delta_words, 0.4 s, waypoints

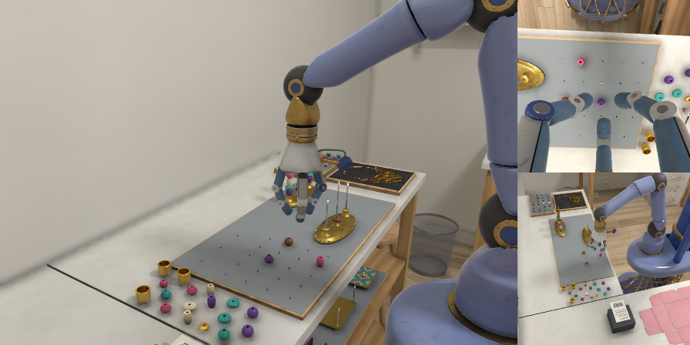R 82 353 776, 0 100 0, -87 0 -50, 30, tips 0 -23 146, 20 11 147, -20 12 147. Base. Camera 1330, 0 33 94, 100 0 0

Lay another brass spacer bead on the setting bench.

R right 80 down 8 away 144 cw 2 open 1t500500500i500500500m500500500 B500500500
